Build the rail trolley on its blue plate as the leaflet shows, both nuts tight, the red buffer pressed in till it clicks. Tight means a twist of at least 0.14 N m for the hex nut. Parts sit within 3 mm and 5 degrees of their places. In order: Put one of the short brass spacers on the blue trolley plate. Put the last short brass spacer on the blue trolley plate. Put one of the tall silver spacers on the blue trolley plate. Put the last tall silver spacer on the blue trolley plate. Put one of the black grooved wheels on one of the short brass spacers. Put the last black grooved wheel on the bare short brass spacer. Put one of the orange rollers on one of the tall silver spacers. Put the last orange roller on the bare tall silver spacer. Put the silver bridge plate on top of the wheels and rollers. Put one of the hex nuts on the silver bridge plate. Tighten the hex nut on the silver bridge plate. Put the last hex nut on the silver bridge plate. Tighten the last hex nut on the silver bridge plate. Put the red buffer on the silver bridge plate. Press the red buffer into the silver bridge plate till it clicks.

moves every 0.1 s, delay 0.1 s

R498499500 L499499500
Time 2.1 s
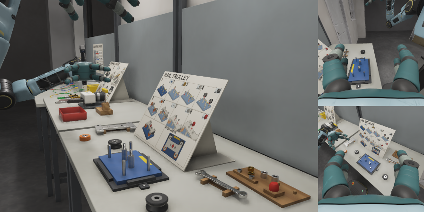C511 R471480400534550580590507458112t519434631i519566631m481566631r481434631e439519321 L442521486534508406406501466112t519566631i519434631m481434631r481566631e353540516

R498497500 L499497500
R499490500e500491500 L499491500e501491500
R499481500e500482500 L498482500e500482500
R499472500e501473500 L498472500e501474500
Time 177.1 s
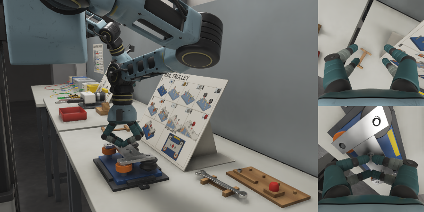C511 R473572453498600491598500480003t519490609i519509609m481506608r481494608e520497401 L470532558530588535576500434056t519536631i519464631m481464631r481536631e385449539

R490500508500573500500
R492501509500573500500
R495501511500572500500
R497501512500572500500
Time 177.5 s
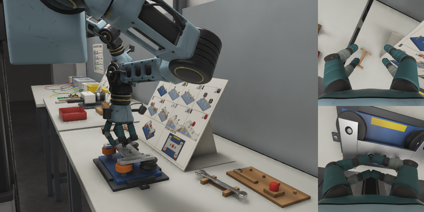C511 R469572455493600495551500414003t519490608i519510609m481506608r481494608e517505397 L470533558530588535576500434056t519536631i519464631m481464631r481536631e385449539

R499501512500573500500
R501501511500573500500
R503501510500573500500
R506501509501573500500
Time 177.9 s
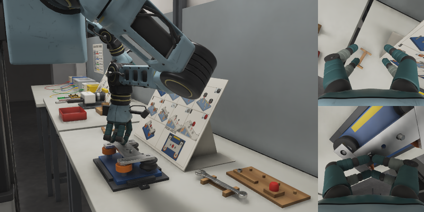C511 R468572460492600502472499404003t519491608i519510609m481506608r481494608e513512394 L470532558530588535576500434056t519536631i519464631m481464631r481536631e385449539

R508501508501573500500
R509501506501573500500
R510501504501573500500
R511501501500573500500e482517492
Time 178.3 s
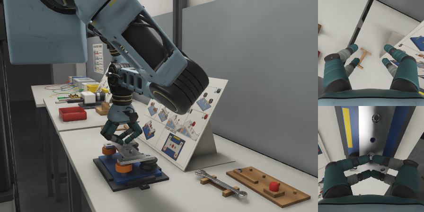C511 R471572463496600508410499456003t519490608i519510609m481506608r481494608e508518391 L470533558530588535576500434056t519536631i519464631m481464631r481536631e385449539

R511501499500573500500e484514494
R511501497500573499500
R510501495500569499500
R508501494501563499500
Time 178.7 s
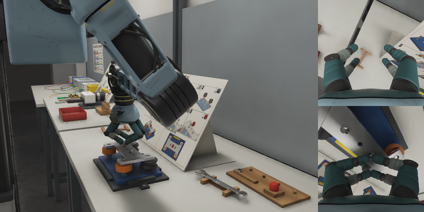C511 R475572463502600508407499537003t519490608i519510609m481506608r481494608e503524388 L470533558530588535576500434056t519536631i519464631m481464631r481536631e385449539

R506501494501548499500
R503501496501529499500
hold
R501501499500504500500
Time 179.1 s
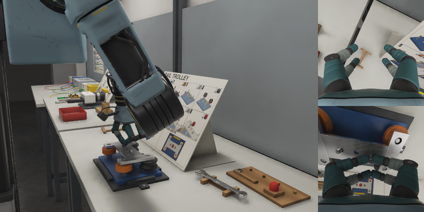C511 R478572462507600505443500582003t519490608i519509608m481506608r481494608e496528386 L470532558530588535576500434056t519536631i519464631m481464631r481536631e386449539

hold
hold
R500500499
hold
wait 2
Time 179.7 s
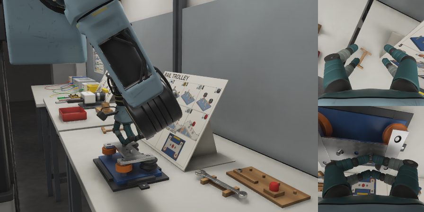C511 R478572461507600505446500584004t519490608i519510609m481506608r481494608e496528386 L470533558530588535576500434056t519536631i519464631m481464631r481536631e386449539

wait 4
Rm500496497
Rt500502499i500497498m500498499r500502499
Rt500499500i500501500m500501500r500499500
Rt500497500i500503500m500503500r500498500
Rt500495500i500505500m500504500r500496500
Rt500495500i500507500m500508500r500492500
R499499498i500504500
Rm500505501r500494501
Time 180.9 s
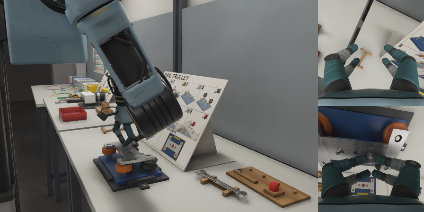C511 R478573462507600505446500584012t519486608i519514609m481510608r481490608e496528386 L470533558530589535576500434056t519536631i519464631m481464631r481536631e385449539

Rt500499501m500503501
R498500500500490500500
R496501502500474500500
R494501504500455500500
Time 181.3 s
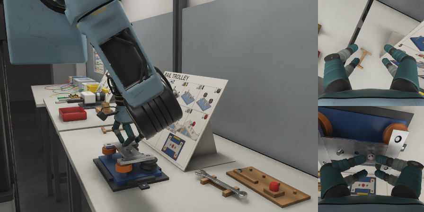C511 R478572461507600505445500583016t519484609i519516609m481516609r481484609e496528386 L470533558530588535576500434056t519536631i519464631m481464631r481536631e385449539

R492500505500441500500
R490499504500433500500
R488499502500429500500
R487499500500428501500
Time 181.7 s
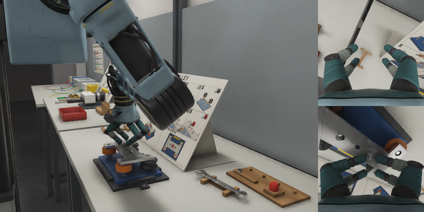C511 R475573463504600508408500538016t519484609i519516609m481516609r481484609e502524388 L470533558530588535576500434056t519536631i519464631m481464631r481536631e385449539

R487499497500427501500
R488499495500427501500
R490499493500427501500
R492500491500427501500
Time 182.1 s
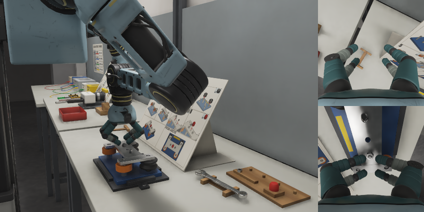C511 R470573463496600508409500458016t519484609i519516609m481516609r481484609e510517391 L470533558530588535576500434056t519536631i519464631m481464631r481536631e385449539

R493500489500427501500
R496500488500427500500
R498499487500428500500
R501499488500428500500
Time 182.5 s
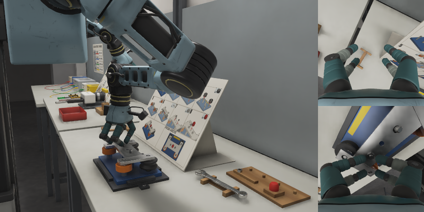C511 R468573460491600502471500404016t519484609i519516609m481516609r481484609e515510395 L470533558530588535576500434056t519536631i519464631m481464631r481536631e385449539

R503499488500427501500
R505499488500427501500
R507499489500427500500
R509499491500427500500
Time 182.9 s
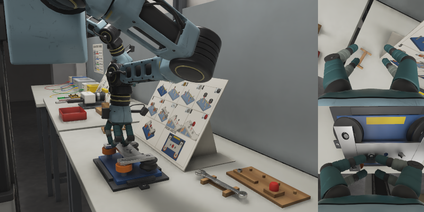C511 R469573456492600495552500414016t519484609i519516609m481516609r481484609e518502399 L470533558530588535576500434056t519536631i519464631m481464631r481536631e385449539

R510499493500427500500
R511500496499427500500
R511500498499428500500
R511500501500427500500
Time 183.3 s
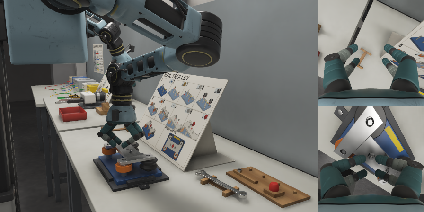C511 R472573453499600491598500481016t519484609i519516609m481516609r481484609e520495403 L470533558530588535576500434056t519536631i519464631m481464631r481536631e385449539

R511500502500427500500
R510500504500427500500
R508500506500427500500
R507499508500428500500
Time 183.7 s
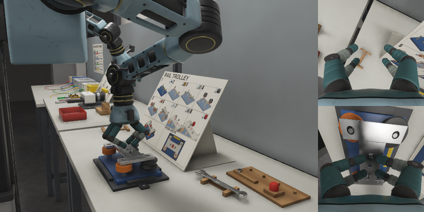C511 R477573455506600493580500560016t519484609i519516609m481516609r481484609e521487407 L470533558530588535576500434056t519536631i519464631m481464631r481536631e385449539

R505499510500427500500
R502499510500427500500
R499499510500427500500
R497499509500432500500
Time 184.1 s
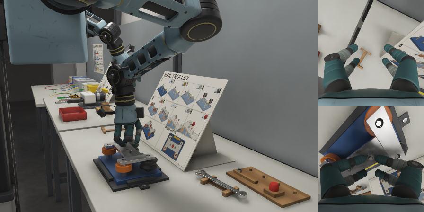C511 R478573458509600499509500600016t519484609i519516609m481516609r481484609e520481411 L470533558530588535576500434056t519536631i519464631m481464631r481536631e385449539

R496499508500439500500
R497499505500455500500
R498499503500474500500
hold
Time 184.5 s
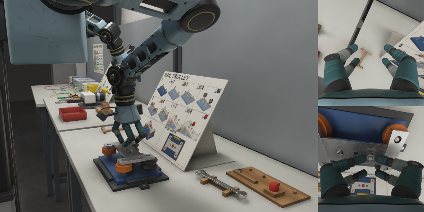C511 R477573462507600506438500578016t519484609i519516609m481516609r481484609e519476414 L470533558530588535576500434056t519536631i519464631m481464631r481536631e385449539

hold
hold
hold
R499500498t500505500i500496501m500495500r500505500
hold
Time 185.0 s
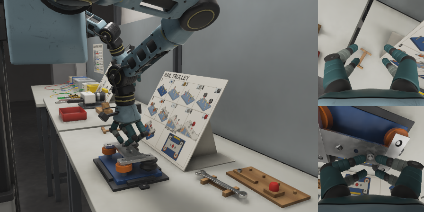C511 R477573462506600506434500575016t519484609i519516609m481516609r481484609e519475414 L470533558530588535576500434056t519536631i519464631m481464631r481536631e385449539

Rt500505500i500495501m500495500r500505500
Rt500503500i500495500m500495500r500505500
Rt500500499i500495500m500495500r500505500
Ri500500499m500495500r500505500
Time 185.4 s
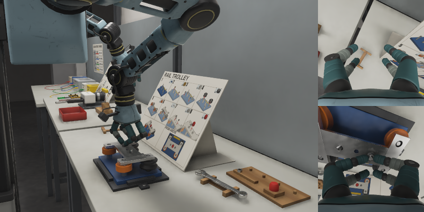C511 R477573462506600506434500575007t519489610i519511610m481511609r481490609e519475414 L470533558530588535576500434056t519536631i519464631m481464631r481536631e385449539

Rt500501499i500499499m500497500r500503500
Rt500503499i500497498m500499498r500501498
R501500498501503500500t500504499i500495498m500498497r500502497
R502500496500517500500t500503499
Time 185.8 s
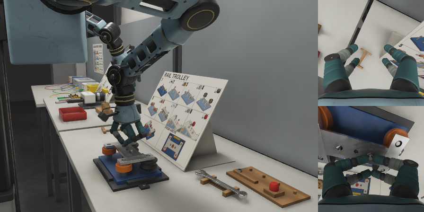C511 R477573462506600506434500575004t519489609i519510609m481507609r481493609e519475414 L470533558530588535576500434056t519536631i519464631m481464631r481536631e385449539

R503500494500534500500i500495498m500497498r500503498e503511494
R504501491500552499500t500503498i500494497m500497498r500503498
R503501489500564499500t500504498i500494496m500496497r500504497
R501501487500570499500
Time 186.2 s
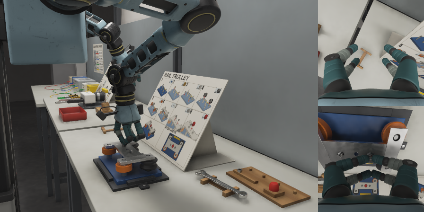C511 R478572460508600503468500595003t519490609i519509609m481506608r481494608e520479412 L470533558530589535576500434056t519536631i519464631m481464631r481536631e385449539

R499501486500572500500
R497501487500573500500
R494502487500573500500
R492502489500573500500
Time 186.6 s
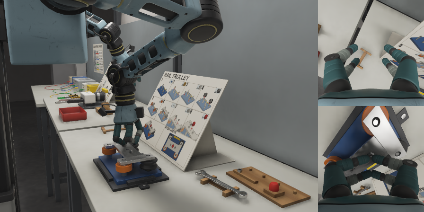C511 R478572457508600497538500593003t519490609i519509609m481506607r481494607e521483409 L470533558530589535576500434056t519536631i519464631m481464631r481536631e385449539

R490502491500573499500
R488501493499573499500
R487501495499573500500
R487502498500573500500
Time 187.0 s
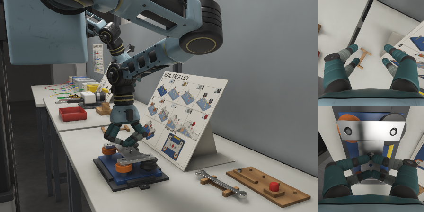C511 R476573454503600492594500535003t519490609i519509609m481506607r481494607e521490405 L470533558530588535576500434056t519536631i519464631m481464631r481536631e385449539

R487502501500573500500e495526487
R488502503500573500500
R489502505499573500500
R490502507500573500500
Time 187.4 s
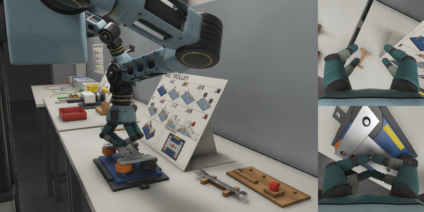C511 R471573454496600492589500454003t519490609i519510609m481506607r481494607e520497401 L470532558530588535576500434056t519536631i519464631m481464631r481536631e385449538

R492502509500573500500
R495501510500573500500
R497501511500573501500
R500501511500573501500
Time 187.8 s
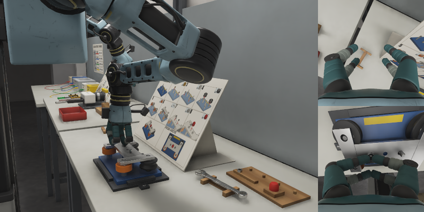C511 R468573457492600498526500404003t519490609i519510609m481506607r481494607e517504398 L470533558530588535576500434056t519536631i519464631m481464631r481536631e385449539

R502501511500573501500
R505501510500573500500
R507501509500573500500
R509501507500573500500
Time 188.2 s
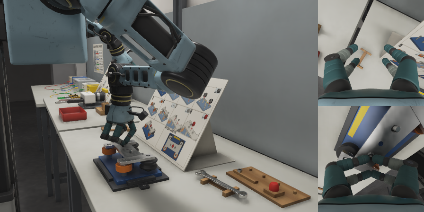C511 R469573461493600505438499421003t519490609i519510609m481506607r481494607e513513393 L470533558530588535576500434056t519536631i519464631m481464631r481536631e385449539

R510501505501573500500
R511501503501573500500
R511501500500573499500
R511501498500574500500
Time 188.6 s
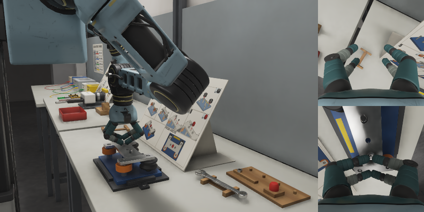C511 R472573463498600509402499482003t519490609i519510609m481506607r481494607e508518390 L470533558530588535576500434056t519536631i519464631m481464631r481536631e385449539

R510501495500572499500
R509501494500566499500
R507501493500555499500
R504501495500537499500
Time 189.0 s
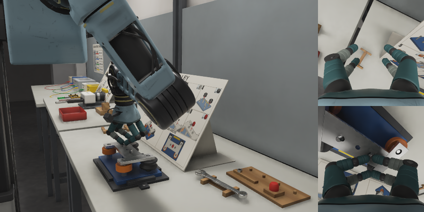C511 R476573463505600507419500559003t519490609i519509609m481506607r481494607e501525387 L470533558530589535576500434056t519536631i519464631m481464631r481536631e385449539

hold
R501501498
hold
hold
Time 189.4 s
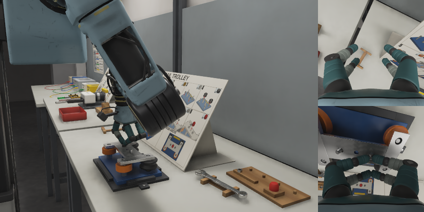C511 R477573462507600505442500581003t519490609i519509609m481506607r481494607e497527386 L470532558530588535576500434056t519536631i519464631m481464631r481536631e385449539

R500500499
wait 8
Rt500502499i500497498m500498499r500502499
Rt500499500i500501500m500501500r500499500
Rt500497500i500503500m500503500r500497500
Rt500495500i500505500m500505500r500495500
Rt500495500i500507500m500507500r500492500
Ri500505500m500507501r500493501
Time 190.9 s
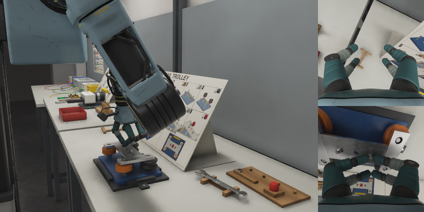C511 R478573462508600505442500582008t519487609i519512609m481509608r481491608e497527386 L470533558530589535576500434056t519536631i519464631m481464631r481536631e385449539

hold
Ri500501500m500503501
R498500500501488500500
R496500502501472500500
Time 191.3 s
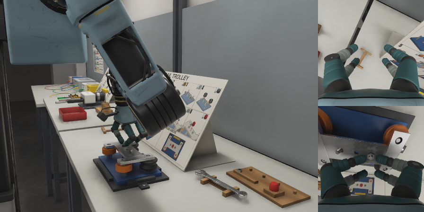C511 R478573462508600505442500582016t519484609i519516609m481515608r481485608e497527386 L470533558530588535576500434056t519536631i519464631m481464631r481536631e385449539

R493500504500454500500
R492500504500441500500
R490500503500433501500
R489500501500429501500
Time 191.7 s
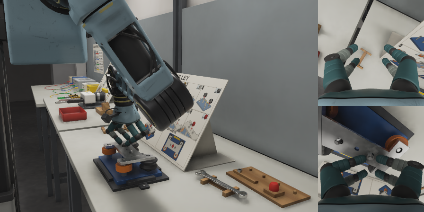C511 R476573463505600508414500550016t519484609i519516609m481516609r481485608e502524388 L470533558530588535576500434056t519536631i519464631m481464631r481536631e385449539

R488499499500428501500
R488499496500428500500
R488499494500428500500
R490499492500428500500
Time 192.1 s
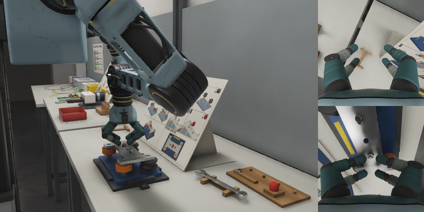C511 R471573463498600509404500471016t519484609i519516609m481516609r481485608e509518391 L470533558530588535576500434056t519536631i519464631m481464631r481536631e385449539

R492499491500428501500
R494499489500428501500
R496499488499428501500
R499500487500428500500
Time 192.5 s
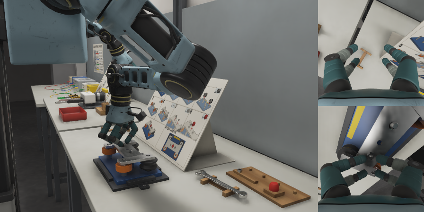C511 R468573460492600503466500406016t519484609i519516609m481516609r481485608e516509395 L470533558530588535576500434056t519536631i519464631m481464631r481536631e385449539

R501500487500428500500
R503500487500428500500
R505499488500427500500
R508499490499427500500
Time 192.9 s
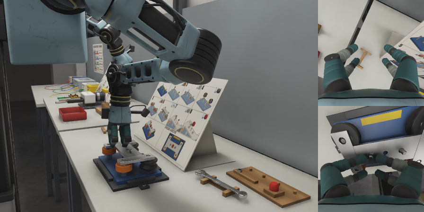C511 R469573456492600497537500407016t519484609i519516609m481516609r481485608e518503398 L470533558530588535576500434056t519536631i519464631m481464631r481536631e385449539

R510499492499428500500
R510500494499428500500
R511500496500428500500
R511500498500428500500
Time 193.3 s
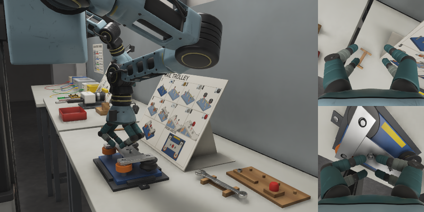C511 R472573453497600491593499465016t519484609i519516609m481516609r481485608e520495402 L470533558530588535576500434056t519536631i519464631m481464631r481536631e385449539

R511499500500428500500
R511499503500428500500
R510499505500428500500
R508499507499428500500
